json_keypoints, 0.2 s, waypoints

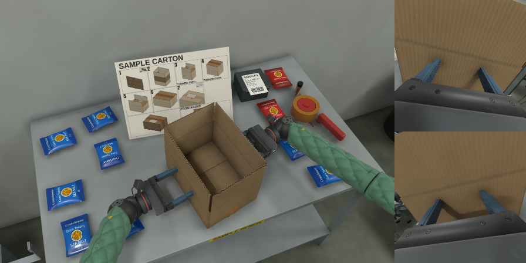R 800 -26 102, -14 99 0, 99 14 0, 90. L 765 202 103, 14 -99 0, -99 -14 1, 90. Base. Camera 240 385 1110, 55 -25 -80, -39 -92 2
{"right": {"points": [816.8, -145.0, 102.0, 745.2, -34.1, 102.5, 854.0, -18.3, 102.1]}, "left": {"points": [748.1, 320.9, 102.5, 710.9, 194.2, 103.6, 819.8, 210.1, 102.6]}, "base": [0.0, 0.0, 0.000]}

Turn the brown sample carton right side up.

{"right": {"points": [817.3, -151.9, 102.5, 743.6, -41.4, 101.4, 856.4, -25.0, 101.4]}, "left": {"points": [747.6, 329.2, 102.3, 708.5, 202.3, 102.5, 821.3, 218.7, 101.6]}}
